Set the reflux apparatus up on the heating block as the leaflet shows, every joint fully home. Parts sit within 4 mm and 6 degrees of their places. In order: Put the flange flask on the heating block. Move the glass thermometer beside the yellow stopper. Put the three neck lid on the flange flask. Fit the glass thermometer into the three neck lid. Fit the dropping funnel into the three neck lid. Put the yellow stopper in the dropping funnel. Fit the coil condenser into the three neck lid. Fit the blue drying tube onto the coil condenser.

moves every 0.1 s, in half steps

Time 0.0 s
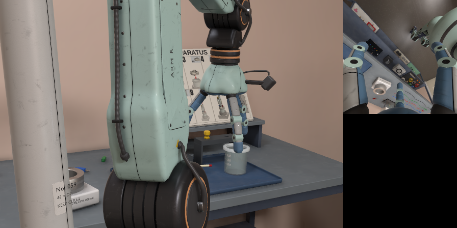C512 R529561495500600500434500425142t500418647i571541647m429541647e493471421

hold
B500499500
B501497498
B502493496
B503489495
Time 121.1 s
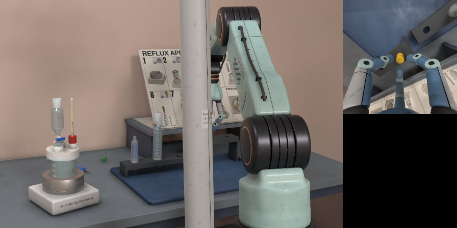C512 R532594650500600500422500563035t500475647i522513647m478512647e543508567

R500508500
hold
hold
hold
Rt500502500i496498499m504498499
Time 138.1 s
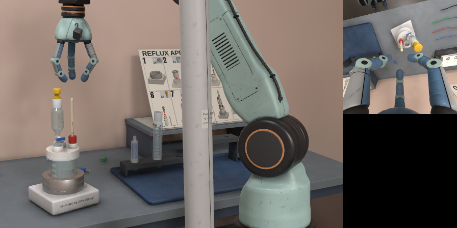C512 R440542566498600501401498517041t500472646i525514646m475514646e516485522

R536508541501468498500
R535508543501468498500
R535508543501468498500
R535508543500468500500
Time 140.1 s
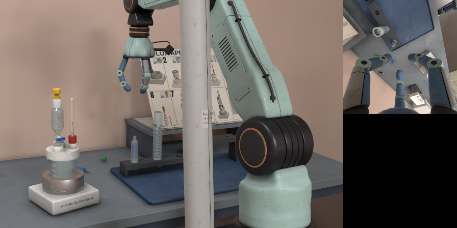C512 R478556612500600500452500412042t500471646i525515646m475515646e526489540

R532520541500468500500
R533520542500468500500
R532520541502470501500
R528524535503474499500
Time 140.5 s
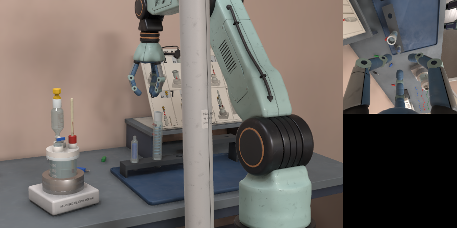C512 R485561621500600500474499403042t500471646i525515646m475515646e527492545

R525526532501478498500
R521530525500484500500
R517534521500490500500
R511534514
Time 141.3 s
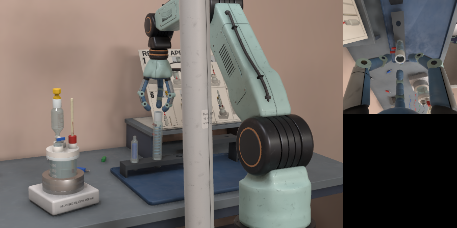C512 R491574628500600500488500401042t500471646i525515646m475515646e528496551

R502522501
R500522500
R500520500
R500518500
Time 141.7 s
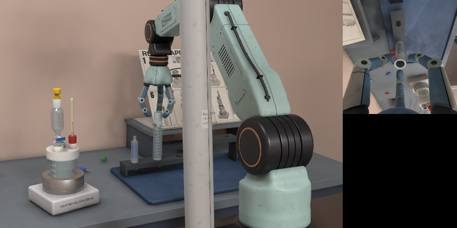C512 R491578628500600500488500401042t500471646i525515646m475515646e528497551

R500514500
R500510500
R500506500
hold
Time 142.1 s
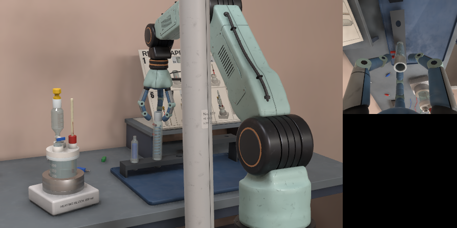C512 R491581628500600500488500401042t500471646i525515646m475515646e528497552

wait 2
Rt500504500i496498500m504498500
R502500501
R504500500t500501500i499499500m501499500
R504500500t500503499i496497498m505497498
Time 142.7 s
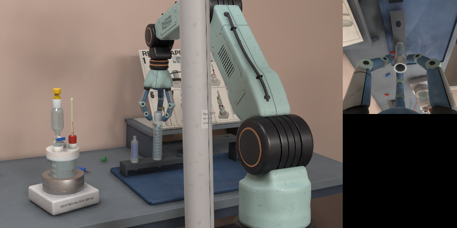C512 R491581628500600500488500401035t500475646i522513646m478513646e528497552

Rt500499500i500500501m501500500
Rt500504499i494497498m506497498
Rt500508497i489494496m510494496
Rt500512496i486492493m514492494
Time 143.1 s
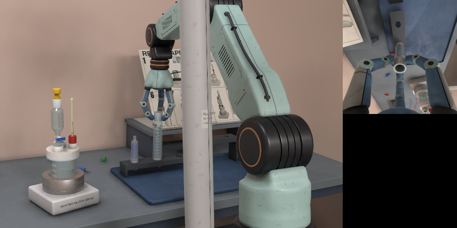C512 R491581628500600500488500401025t500478645i517510645m483510644e528497552

Rt500497502i504502502m496502502
Rt500495503i506504503m493504503
Rt500498502i502502502m498501502
Rt500506498i493496497m507496497
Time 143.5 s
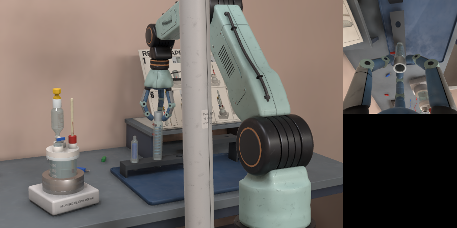C512 R491581628500600500488500401032t500476647i520512647m480512647e528497552

Rt500512495i485491493m516491493
Rt500502500i499499500m501499500
Rt500505498i495498498m505497498
Rt500510496i489494495m510494495
Rt500512495i486493493m513492493
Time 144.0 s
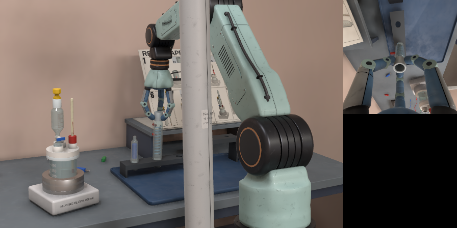C512 R491581628500600500488500401022t500480646i516509645m484509645e528497552

Rm513492493
hold
Ri487492493
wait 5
R500498500
R500496500
R500494500
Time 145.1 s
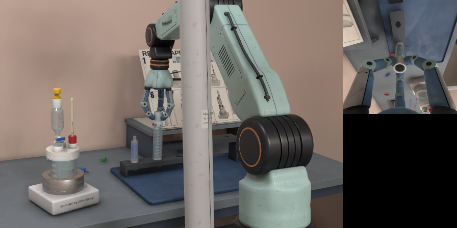C512 R491581628500600500488500401021t500481646i516509645m484509645e528497552

R500492500
R500490500
R500488500
R500488500
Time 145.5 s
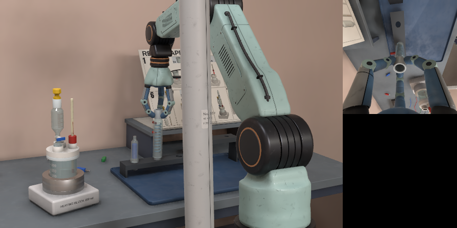C512 R491579628500600500488500401021t500481646i516509645m484509645e528497551

R500488500
R500490500
R500490500
R500488500
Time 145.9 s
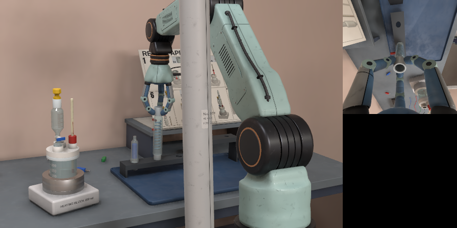C512 R491577628500600500488500401021t500481646i516509645m484509645e528496551

R501488498
R501488498
R500490500
R499490502
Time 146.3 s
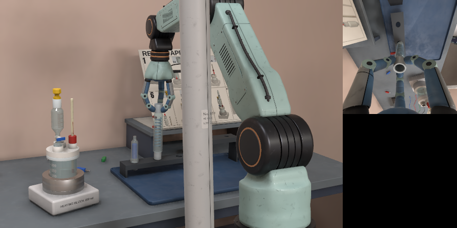C512 R492574628500600500488500401021t500481646i516509645m484509645e528496550

R500490500
R500488500
R500490500
R500492500
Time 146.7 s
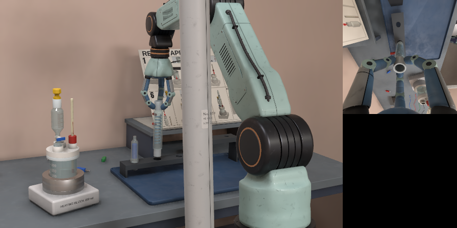C512 R491572628500600500488500401021t500481646i516509645m484509645e529495550

hold
hold
hold
R500494500
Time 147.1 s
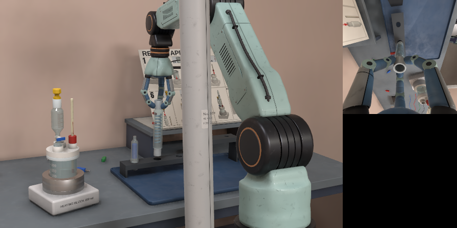C512 R491571628500600500488500401021t500481646i516509645m484509645e529495550

R501486498
R500478496
R498470490
R493462486498498499500t500510496i486493493m513493493
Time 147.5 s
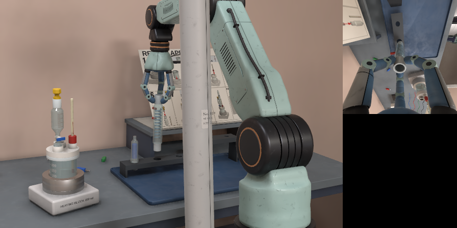C512 R491566627500600500488500401021t500481646i516509645m484509645e529494549

R491454481
R488448474500498500500
R482446467500496500500
R476448462500496500500
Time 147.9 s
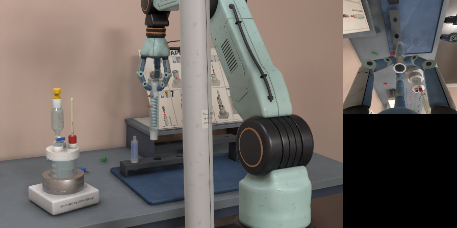C512 R488555620500600500491500400021t500481646i516510645m484509645e529491544

R472452461500496500500
R468456461
R465462462498496499500
R458470463498496499500
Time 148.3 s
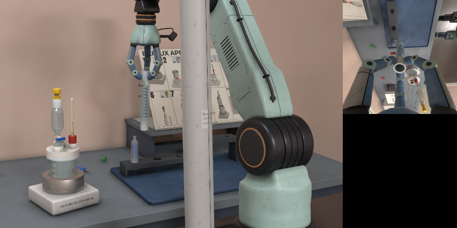C512 R481546612500600500493500400021t500481646i516510645m484509645e528488539

R453476463500496500500
R447482462500496500500
R444486463t500509495i487494493
R441490466499496502500
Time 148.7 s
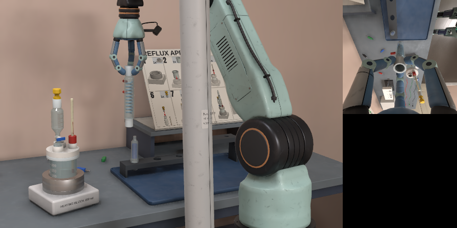C512 R469542604501600500496500400021t500481645i516510645m484509645e524488537

R441492466499496502500
R440490463500496500500
R440490463
R440492463499496502500
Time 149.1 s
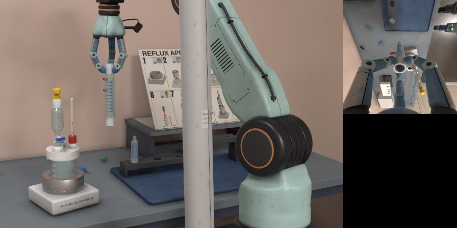C512 R455540596501600501499501400021t500481645i516510645m484509645e517490535

R442492464
R444492465500496500500
R444492463
R449496463498498499500
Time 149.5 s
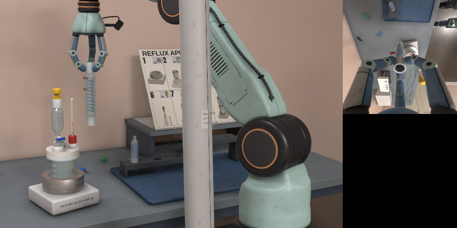C512 R443539588501600501501501400021t500481645i516510645m484509645e510494534

R453496463497498501500
R460498464499498502500
R466500464
R471502462
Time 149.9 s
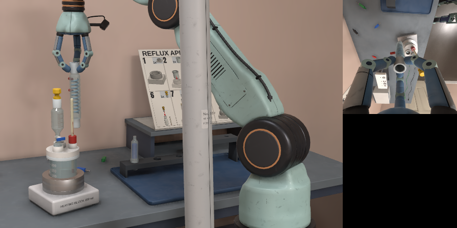C512 R435539580500600500502500400021t500481645i516510645m484509645e505497532

R476504462
R479504464
R481504465
R483504466
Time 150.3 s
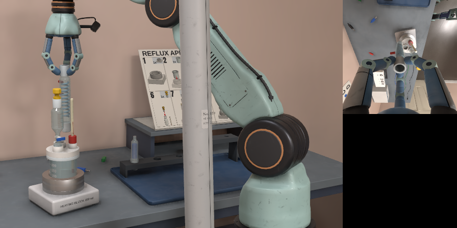C512 R430540572500600500502500400021t500481645i516510645m484509645e503496529

R486504469
R490506473
R494506475t500509496i487493493m514493492
R498504481
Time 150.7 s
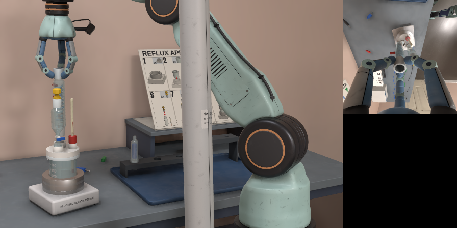C512 R428541566500600500502500400021t500481645i516510645m485509645e503494526

R500504485
R501504489
R502502492
R501500494
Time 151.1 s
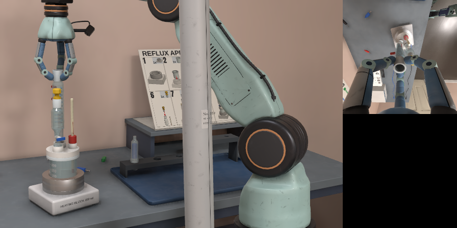C512 R428542564500600500502500400021t500481645i516509645m485509645e504493524

R502500496
R501500498
hold
hold
hold
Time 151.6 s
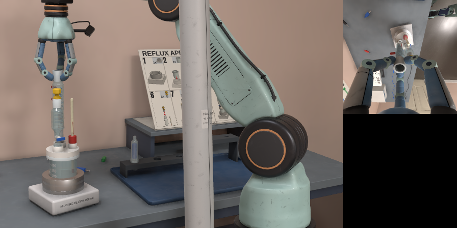C512 R428542563500600500502500400021t500481645i516509645m485509645e505492524

R500500500
hold
R501502498
hold
R503502499
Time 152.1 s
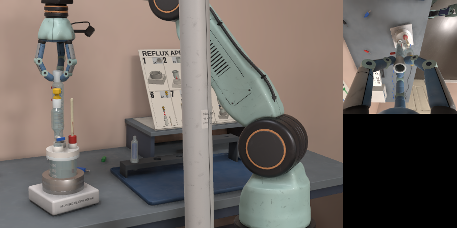C512 R428542563500600500502500400021t500481645i516509645m485509645e505492524

hold
R500502500501500498500
R500504500
R501504498
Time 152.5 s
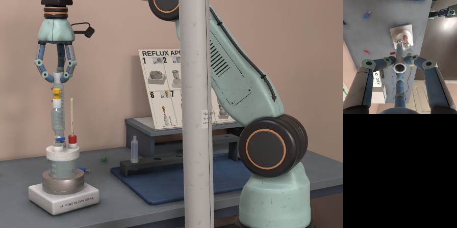C512 R428543563501600500502500400021t500481645i516509645m485509645e505492524

R501502498
R501502498
hold
R500504500
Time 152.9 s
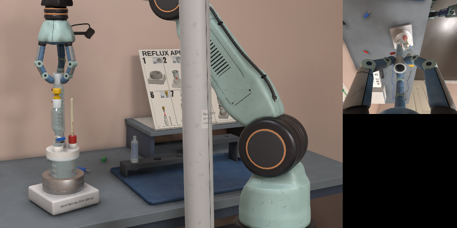C512 R429544563501600500502500400021t500481645i516509645m485509645e505492524

R500506500
R500506500
R500506500
R500506500
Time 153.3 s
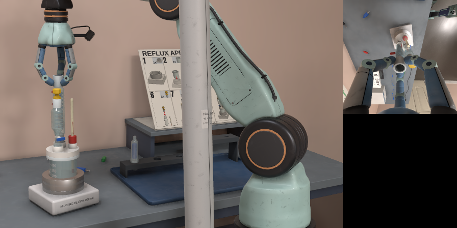C512 R429545563501600500502500400021t500481645i516509645m485509645e505492524

R500506500t500509497i486493493m513492493
R500506500
R500506500
R501506498
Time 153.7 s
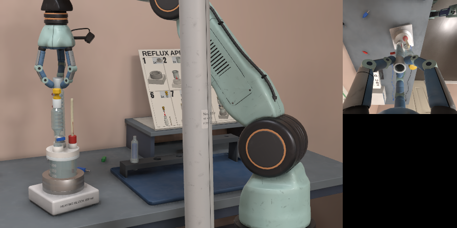C512 R428547563501600500502500400021t500481646i516509645m485509645e505492524

R501506498
R500506500
R500506500
R500506500
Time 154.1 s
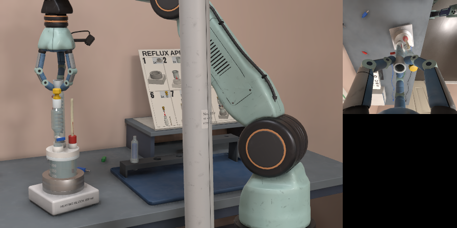C512 R428548563501600500502500400021t500481646i516509645m485509645e506491524

R500506500
R502508501
R502508501
R500506500
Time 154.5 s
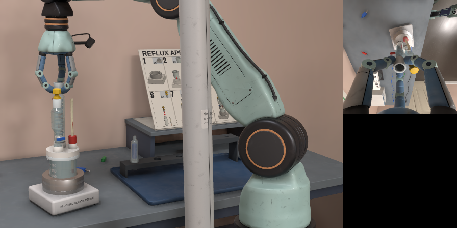C512 R429550563501600500502500400021t500481646i516509645m485509645e506491524

R500504500
R500506500
R500506500
hold
R500500500
hold
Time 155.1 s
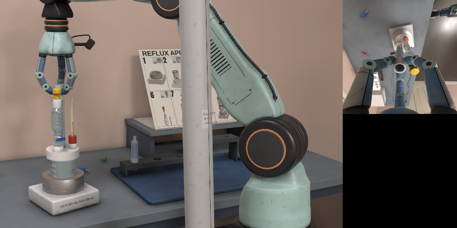C512 R429551563501600500502500400021t500481646i516509645m485509645e506491524

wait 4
Rt500509496i487493493m512493494
Rt500504498i494497497m506497497
Rt500499500i501500500m499500500
Rt500498500i502501500m498501500
Rt500496500i503502500m497502500
Rt500493500i506503500m494503500
Ri506503501m494503501
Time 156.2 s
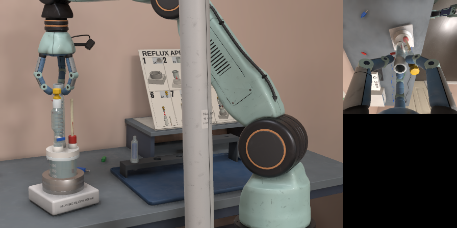C512 R429551563501600500502500400033t500474646i521512645m480512645e506491524

hold
hold
Ri501501501m499501501
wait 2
R500498500
R500494500
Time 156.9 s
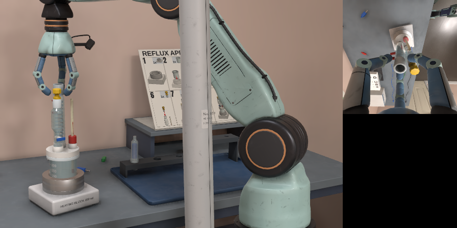C512 R429551563501600500502500400040t500472646i524514647m476514647e506491524

R500488500
R500484500
R500480500
R500478500
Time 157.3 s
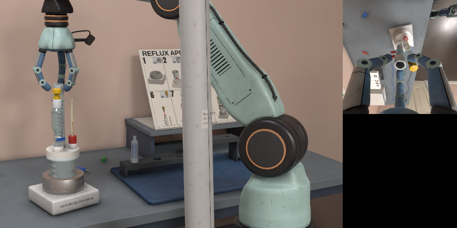C512 R429547563501600500502500400040t500472646i524514647m476514647e506491524

R500480500
R500482500
R500486500
R500492500
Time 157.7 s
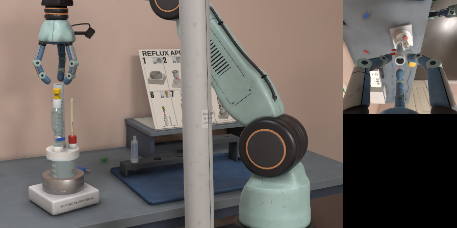C512 R429543563501600500502500400040t500472646i524514647m476514647e505492524

hold
hold
hold
R503498504
R508494511
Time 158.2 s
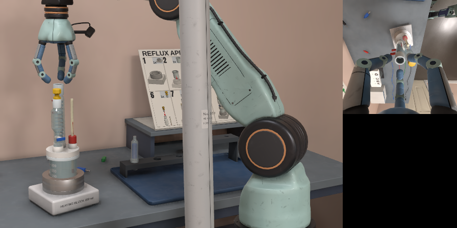C512 R429543563501600500502500400040t500472646i524514647m476514647e505492524

R517488521500502500500
R523486531500504500500
R532490541500504500500
R541496550500506500500
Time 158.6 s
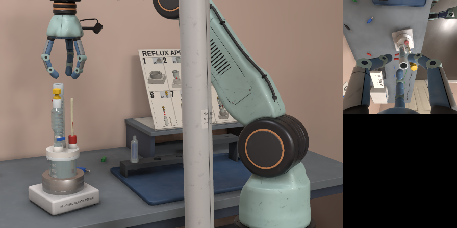C512 R434540570501600500500500400040t500472646i524514647m476514647e508491526

R550508559500508500500
R556520566500508500500
R556532568500508500500
R557540571502510501500
